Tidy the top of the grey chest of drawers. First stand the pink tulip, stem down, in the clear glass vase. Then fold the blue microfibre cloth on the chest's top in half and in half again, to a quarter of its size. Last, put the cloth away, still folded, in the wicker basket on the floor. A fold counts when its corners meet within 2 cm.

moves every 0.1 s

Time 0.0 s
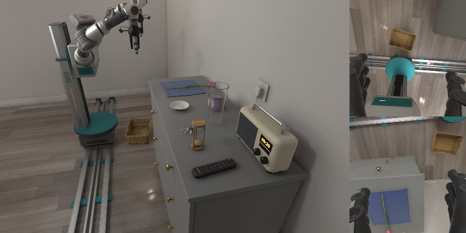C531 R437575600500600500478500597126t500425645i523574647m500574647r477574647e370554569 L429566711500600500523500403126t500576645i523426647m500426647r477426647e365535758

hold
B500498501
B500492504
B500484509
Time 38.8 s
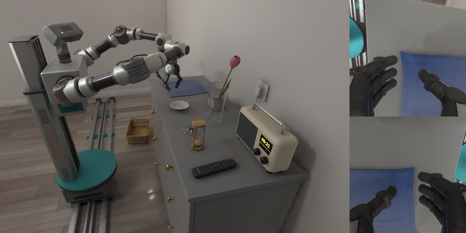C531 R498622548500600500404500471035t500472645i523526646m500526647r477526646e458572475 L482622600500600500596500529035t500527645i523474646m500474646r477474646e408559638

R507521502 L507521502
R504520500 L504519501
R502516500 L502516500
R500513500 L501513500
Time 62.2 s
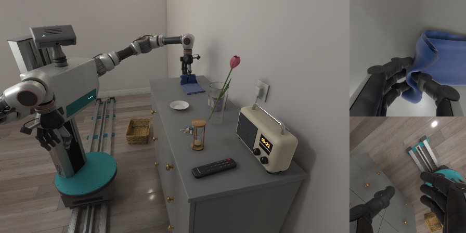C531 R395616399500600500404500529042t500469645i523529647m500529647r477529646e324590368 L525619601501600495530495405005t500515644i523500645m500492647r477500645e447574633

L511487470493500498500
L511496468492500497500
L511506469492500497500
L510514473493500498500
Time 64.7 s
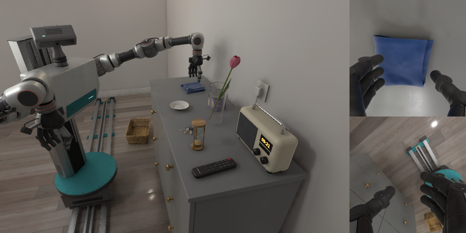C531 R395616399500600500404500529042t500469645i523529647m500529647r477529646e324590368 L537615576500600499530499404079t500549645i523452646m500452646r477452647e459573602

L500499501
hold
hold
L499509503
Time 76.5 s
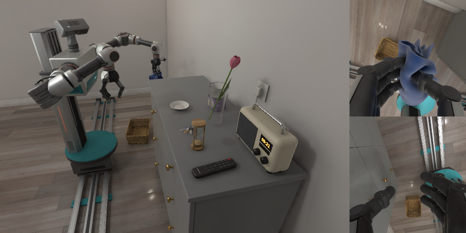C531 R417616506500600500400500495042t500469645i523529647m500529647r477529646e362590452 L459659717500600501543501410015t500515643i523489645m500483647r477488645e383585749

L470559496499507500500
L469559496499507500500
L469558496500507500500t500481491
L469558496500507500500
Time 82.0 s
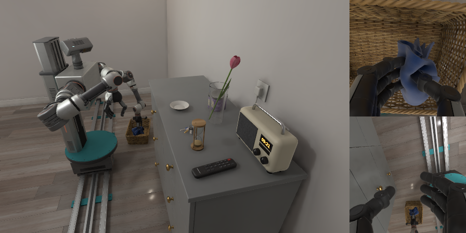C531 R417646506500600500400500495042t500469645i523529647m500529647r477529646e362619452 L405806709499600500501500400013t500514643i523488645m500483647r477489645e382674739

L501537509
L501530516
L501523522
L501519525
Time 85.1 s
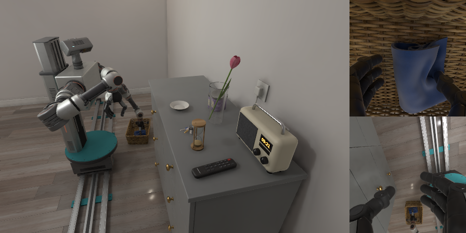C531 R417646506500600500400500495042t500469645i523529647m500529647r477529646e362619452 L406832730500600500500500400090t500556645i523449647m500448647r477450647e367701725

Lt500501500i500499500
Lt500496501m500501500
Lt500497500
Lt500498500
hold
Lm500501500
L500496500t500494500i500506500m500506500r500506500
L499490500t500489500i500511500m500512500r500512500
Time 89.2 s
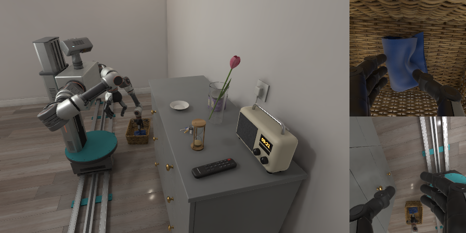C531 R417646506500600500400500495042t500469645i523529647m500529647r477529646e362619452 L405820722502600502501501400044t500517645i523455650m500456650r477456650e374686736

L505501503503499496500i500493500m500493500r500493500
L506501503505500495500i500493499m500493499r500493499
L507502504506500494500i500493499m500493499r500493499
L506502505506499494500i500493499m500493499r500493499e508499494
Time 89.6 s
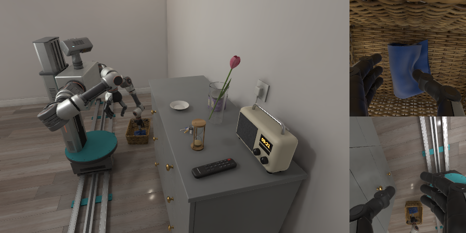C531 R417646506500600500400500495042t500469645i523529647m500529647r477529646e362619452 L408821724510599509502509400052t500517645i523447649m500448650r477448649e378685734

L507502503506499493500i500493499m500493499r500493499e504502496
L507502503505499494500i500493499m500493499r500493499e501503497
L506501504504499495500i500493499m500493499r500493499e500503497
L504501503504499496500i500493498m500493498r500493498
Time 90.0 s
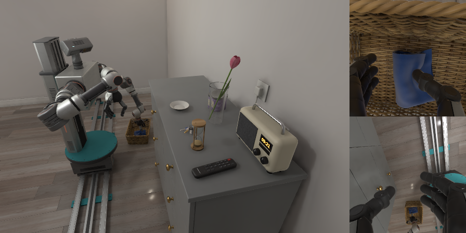C531 R417646506500600500400500495042t500469645i523529647m500529647r477529646e362619452 L411821726518597515504515401059t500517645i523439648m500440649r477440648e379686733

L503501502503500497500i500493498m500493498r500493498
L503500501i500493498m500493498r500493498
Li500493498m500493498r500493498
Li500493498m500493498r500493498
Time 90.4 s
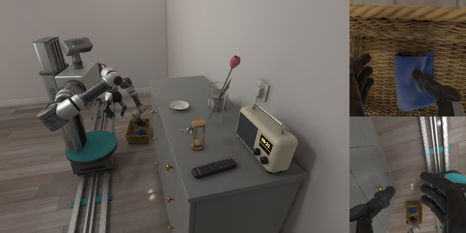C531 R417646506500600500400500495042t500469645i523529647m500529647r477529646e362619452 L411821726520596517504517401067t500516644i523431646m500432646r477432646e378686732

Li500493498m500493498r500493498
Li500493497m500493497r500493497
L500504500i500493497m500493497r500493497
L500510499i500493497m500493497r500493497
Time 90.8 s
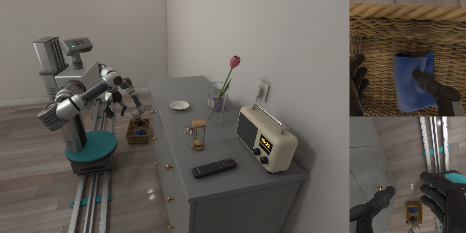C531 R417646506500600500400500495042t500469645i523529647m500529647r477529646e362619452 L412823727520596517504517402075t500517644i523423643m500424643r477424643e378687732

L500513498i500493497m500493497r500493497
L501513498i500493497m500493497r500493497
L501512497i500493497m500493497r500493497
L501510496i500493496m500493496r500493496
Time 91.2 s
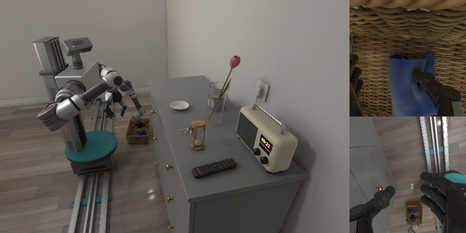C531 R417646506500600500400500495042t500469645i523529647m500529647r477529646e362619452 L412828725520596517504517401084t500517644i523415640m500415640r477415640e379692726

L501508495i500493496m500493496r500493496
L501508495i500493496m500494496
L501508494
L501508495i500496498m500497499r500498499
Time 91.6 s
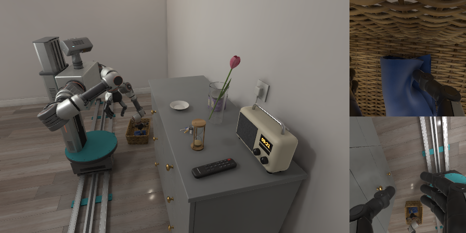C531 R417646506500600500400500495042t500469645i523529647m500529647r477529646e362619452 L412832723520596517504517401090t500516645i523407636m500409636r477410636e379695722

L500506496i500496498m500498499r500498499
Li500496497m500498499r500498499
L500501500500500499500i500496497m500497498r500498499
Lt500501501i500496497m500498499r500498499
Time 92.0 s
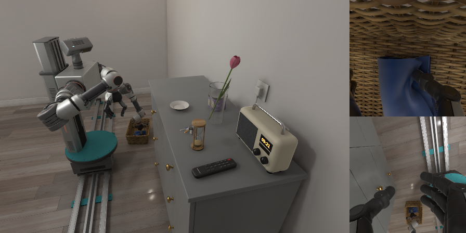C531 R417646506500600500400500495042t500469645i523529647m500529647r477529646e362619452 L412833722521596517504517401092t500515644i523403633m500406635r477408635e379696720

Li500498499m500498499r500498499
Li500498499m500498499r500498499
Li500498499m500498499r500498499
L501502500i500498498m500498499r500498499
L501503499i500497498m500498499r500498499
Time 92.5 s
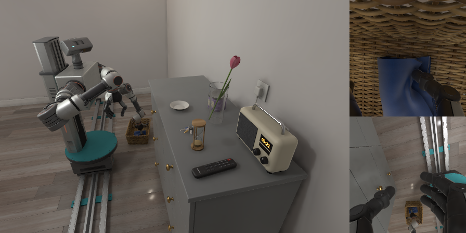C531 R417646506500600500400500495042t500469645i523529647m500529647r477529646e362619452 L412833722521596517504517401095t500515644i523399630m500403633r477405634e379697720

L500503497i500497498m500498499r500498499
L500502495m500498498r500498499
L500502492i500499499m500497498r500498499
L500501491i500498498m500497498r500498498
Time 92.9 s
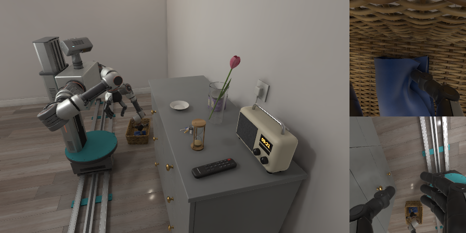C531 R417646506500600500400500495042t500469645i523529647m500529647r477529646e362619452 L412833720521596517504517401096t500513644i523397629m500400631r477402632e379697719

L499501491i500498498m500498499r500497498
L499502493m500498498
L500503494i500498498
Lr500498498
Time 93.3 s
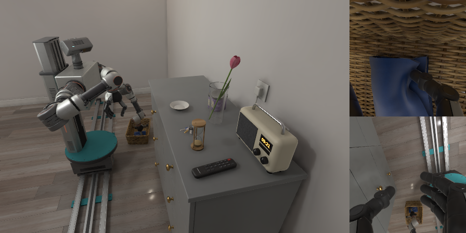C531 R417646506500600500400500495042t500469645i523529647m500529647r477529646e362619452 L413834718521596517504517401097t500512643i523396628m500397629r477399630e379698718

Lr500497498
Li500498498
Li500498498
Li500498498
L499501498
L499502495r500500499
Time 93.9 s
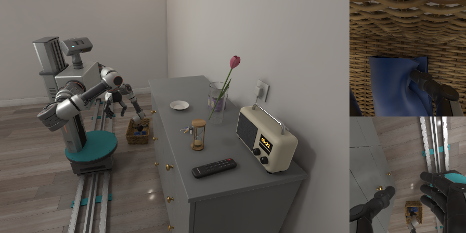C531 R417646506500600500400500495042t500469645i523529647m500529647r477529646e362619452 L412834717521596517504517401098t500512643i523394626m500397628r477396628e379698718

L500502493
L500502491r500500499
L500502490r500500501
L499502489r500502502
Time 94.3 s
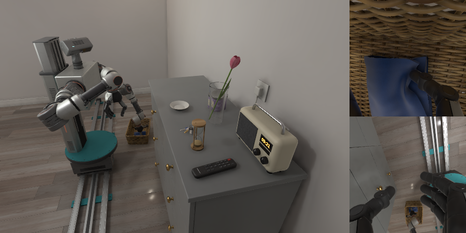C531 R417646506500600500400500495042t500469645i523529647m500529647r477529646e362619452 L413834714521596517504517401097t500512643i523394625m500397628r477397628e380698717

L499502488r500501501
L499502488r500499500
L499502488r500498499
L499502489
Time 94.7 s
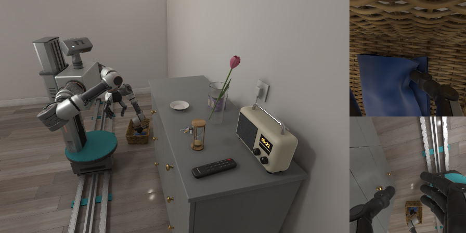C531 R417646506500600500400500495042t500469645i523529647m500529647r477529646e362619452 L413834710521596517504517401097t500512643i523394625m500397628r477396628e380698716

L499502490
L500502491r500498498
L500502493r500498498
hold
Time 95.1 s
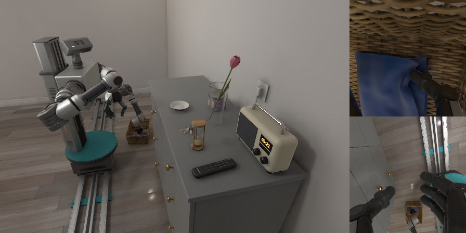C531 R417646506500600500400500495042t500469645i523529647m500529647r477529646e362619452 L413834707521596517504517401097t500511643i523394625m500397628r477395627e381699715

Lr500498498
L499502499
hold
L499498499
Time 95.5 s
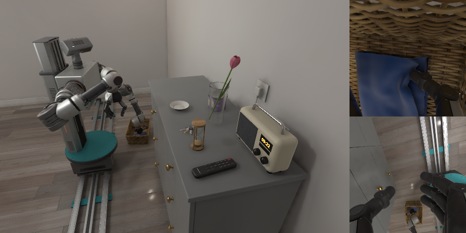C531 R417646506500600500400500495042t500469645i523529647m500529647r477529646e362619452 L413834706521596517504517401097t500511643i523394625m500397628r477394626e381699715

L499492499
L500486499
L500483500
L500484501
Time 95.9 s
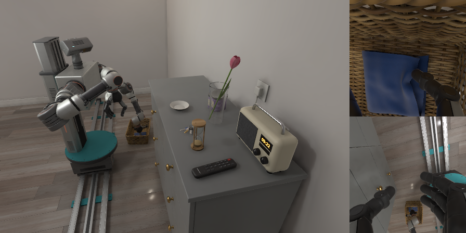C531 R417646506500600500400500495042t500469645i523529647m500529647r477529646e362619452 L412828706521596517504517402101t500516645i523394625m500397628r477394625e381695720

L500486500
L500491500
L500496500
hold
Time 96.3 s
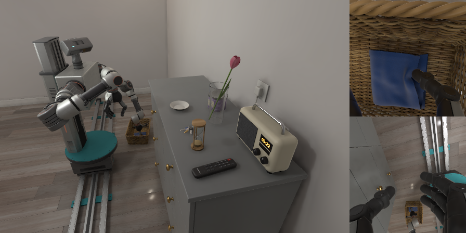C531 R417646506500600500400500495042t500469645i523529647m500529647r477529646e362619452 L413824706521596517504517401102t500516645i523394625m500397628r477394625e381692724

hold
L500501500
L501503502500500498500
L502506505500500496500
L504509508500500495500
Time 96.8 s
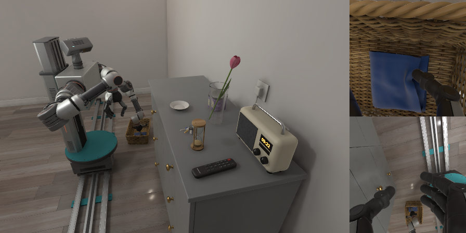C531 R417646506500600500400500495042t500469645i523529647m500529647r477529646e362619452 L413825707524596517505517401102t500516645i523394625m500397628r477394625e380693724

L505511509500500493500
L504511508500500494500
L503510504500500496500
L502509501
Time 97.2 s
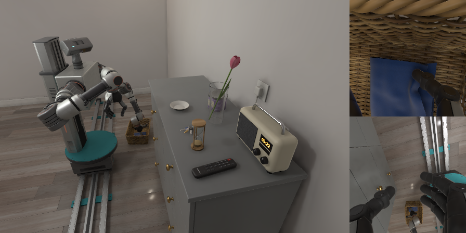C531 R417646506500600500400500495042t500469645i523529647m500529647r477529646e362619452 L415830710531594517506516401102t500516645i523394625m500397628r477394625e378697721

L501508498500500499500
L502504497
L502501495
L502501495
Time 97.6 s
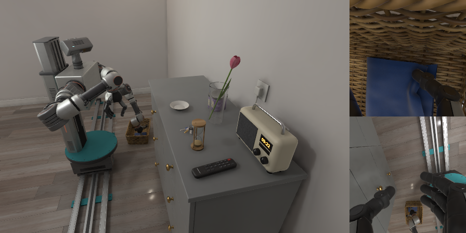C531 R417646506500600500400500495042t500469645i523529647m500529647r477529646e362619452 L416832709532593517506516401101t500516645i523394625m500397628r477394625e378698719

L502501495
L501500497
hold
hold
L500500500
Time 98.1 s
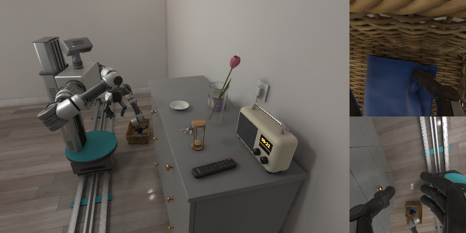C531 R417646506500600500400500495042t500469645i523529647m500529647r477529646e362619452 L416832708532593517506516401101t500516645i523394625m500397628r477394625e378699718

L500499500
L500498498
L500499496
L500500496
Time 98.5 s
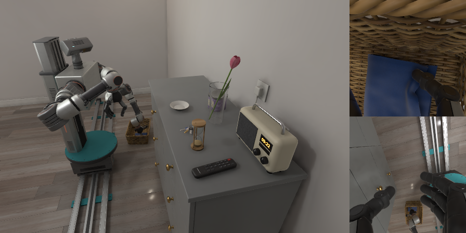C531 R417646506500600500400500495042t500469645i523529647m500529647r477529646e362619452 L416831707532593517506516401101t500516645i523394625m500397628r477394625e378698718

L500500496
hold
hold
hold
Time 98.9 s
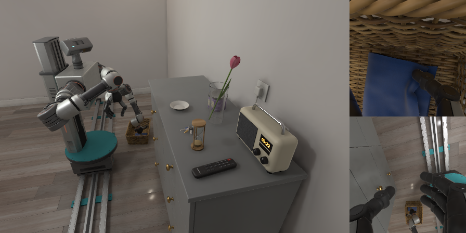C531 R417646506500600500400500495042t500469645i523529647m500529647r477529646e362619452 L416831706532593517506516401101t500516645i523394625m500397628r477394625e378698718

L500494500
L500485500
L500476500499500501500e506481521
L500469500499501503500e508474525
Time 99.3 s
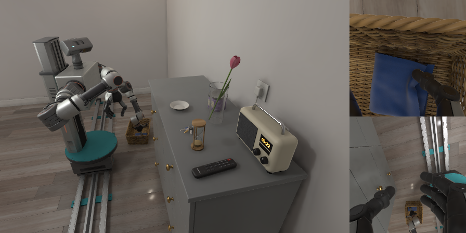C531 R417646506500600500400500495042t500469645i523529647m500529647r477529646e362619452 L416823706531594517506515401102t500516645i523394625m500397628r477394625e379694724

L501463499498501505500
L501461495498501506500
L501465484498500506500
L502471473497500506500
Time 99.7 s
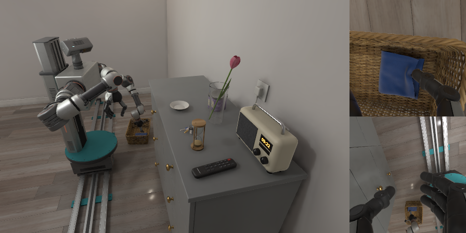C531 R417646506500600500400500495042t500469645i523529647m500529647r477529646e362619452 L417808701524596514504513401102t500516645i523394625m500397628r477394625e382682733

L502477468498501505500
L502483468498501505500
L502488474
L501492482499500503500
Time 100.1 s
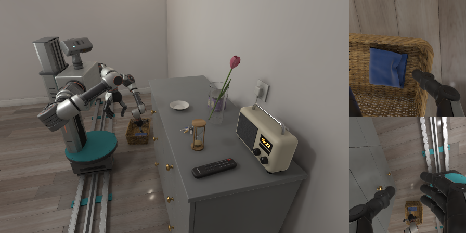C531 R417646506500600500400500495042t500469645i523529647m500529647r477529646e362619452 L417801689518598511503511401102t500516645i523394625m500397628r477394625e386680732

L501496490
hold
hold
hold
L498504507499500501500t500501500i500538521m500535518r500538521
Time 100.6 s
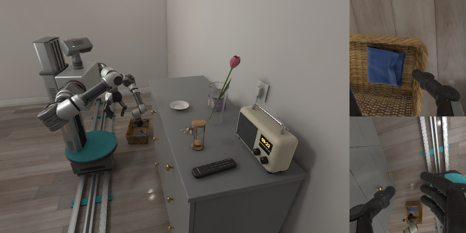C531 R417646506500600500400500495042t500469645i523529647m500529647r477529646e362619452 L418800687517598511503510401102t500516645i523394625m500397628r477394625e387680731

L496508514499500502500i500544521m500540518r500544521e498498503
L494512520498501503500i500539516m500536514r500539516e496498505
L492514522498501503500t500501500i500520504m500521504r500520504e494500506
L491515524498500503500i500513501m500515501r500514501e493501505
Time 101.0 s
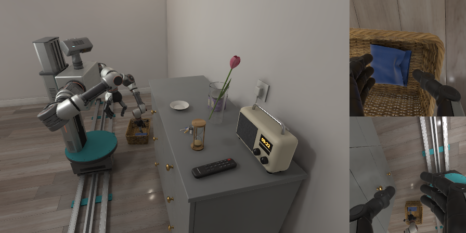C531 R417646506500600500400500495042t500469645i523529647m500529647r477529646e362619452 L415805695513599508502508400063t500517645i523437646m500437646r477437646e385679733

L492515525498500504500i500513500m500514501r500513500
L492515525498500504500i500512500m500513500r500512500
L491515525497500503500i500512500m500513500r500512500
L492514525497500503500i500512500m500512500r500512500
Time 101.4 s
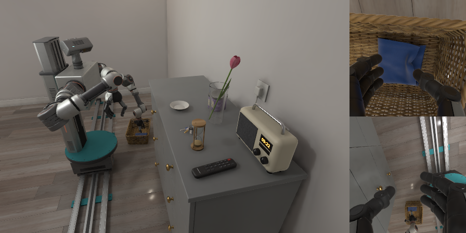C531 R417646506500600500400500495042t500469645i523529647m500529647r477529646e362619452 L411812705508600505501505400047t500518645i523451647m500453646r477451647e382681734

L492514525498500504500i500512500m500512500r500512500
L491515525498501504500i500512500m500512500r500512500
L492514523498501503500i500512500m500512500r500512500
L494511519498500502500i500512500m500512500r500512500
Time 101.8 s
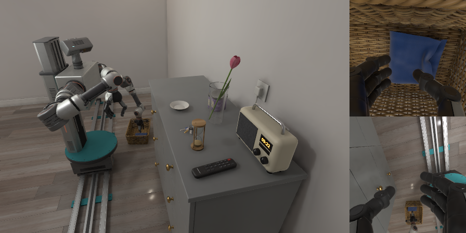C531 R417646506500600500400500495042t500469645i523529647m500529647r477529646e362619452 L407818716502600501500501400033t500518645i523465647m500467647r477465647e376685735

L495508514i500512500m500512500r500512500
L497504508499500501500i500512500m500512500r500512500
Li500512500m500510500r500512500
Lt500497499i500500499m500500499r500500499
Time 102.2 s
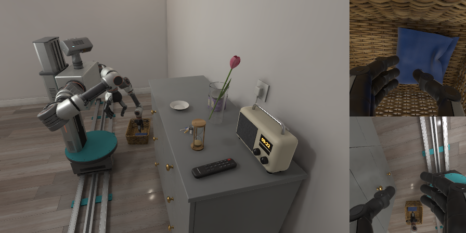C531 R417646506500600500400500495042t500469645i523529647m500529647r477529646e362619452 L406820720500600500501500400020t500518645i523479647m500480647r477479647e373687735

Lt500500499i500501500m500502500r500501500
L500502499t500499500i500501500r500501500
L500509499t500496499i500504500m500504500r500504500
L500517499t500492498i500506499m500505499r500506499
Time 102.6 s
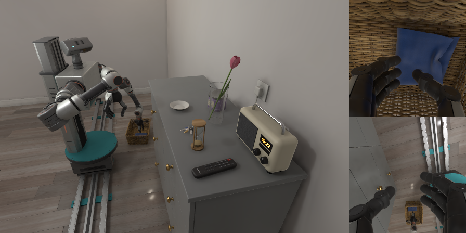C531 R417646506500600500400500495042t500469645i523529647m500529647r477529646e362619452 L406822719500600500501500400017t500516644i523481647m500482647r477481646e373689734

L500522500t500501500i500502500m500502500r500502500
L500523499501500499500i500502500r500502500
L500518499
L500512500t500503501
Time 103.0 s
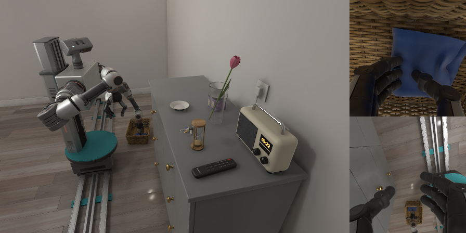C531 R417646506500600500400500495042t500469645i523529647m500529647r477529646e362619452 L406831719500600500501500400014t500516644i523483646m500484646r477484646e370698726

L499507504
L498504507
L497502509
L497501510
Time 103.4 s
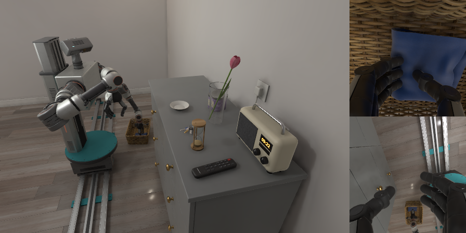C531 R417646506500600500400500495042t500469645i523529647m500529647r477529646e362619452 L405833722500600500501500400015t500517645i523484646m500485646r477485646e368700724

L497501510t500501501r500499501
L497501510i500499501
Lt500501500m500499501
Lt500501500
